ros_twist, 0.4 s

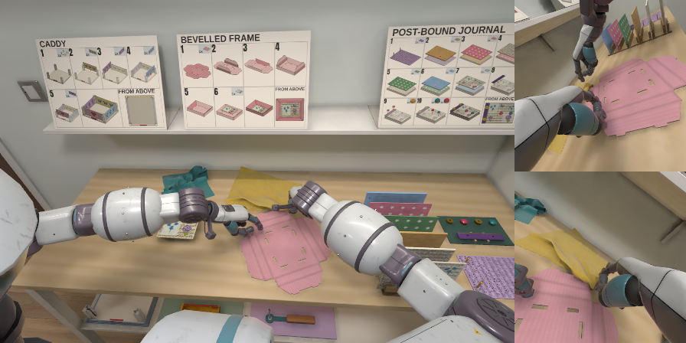R 740 -264 847, 6 1 -100, 99 8 6, 0, tips 44 96 117, 40 136 150, 7 50 80. L 645 -66 830, 3 -3 -100, -67 74 -4, 0, tips 45 -96 117, 40 -136 150, 8 -50 80. Base. Camera 35 -251 1653, 75 13 -65, 13 -99 -5

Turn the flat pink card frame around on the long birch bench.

right_twist: {linear: {x: -0.006, y: 0.026, z: -0.082}, angular: {x: 0.00, y: 0.00, z: 0.00}}
right_gripper: {position: 0.000}
right_thumb: {thumb_x: 0.000, thumb_y: 0.000, thumb_z: 0.000}
right_index: {index_x: 0.000, index_y: 0.000, index_z: 0.000}
right_middle: {middle_x: 0.000, middle_y: 0.000, middle_z: 0.000}
left_twist: {linear: {x: 0.003, y: 0.002, z: -0.054}, angular: {x: 0.00, y: 0.00, z: 0.00}}
left_gripper: {position: 0.000}
left_thumb: {thumb_x: 0.000, thumb_y: 0.000, thumb_z: 0.000}
left_index: {index_x: 0.000, index_y: 0.000, index_z: 0.000}
left_middle: {middle_x: 0.000, middle_y: 0.000, middle_z: 0.000}
cmd_vel: {linear: {x: 0.000, y: 0.000}, angular: {z: 0.000}}
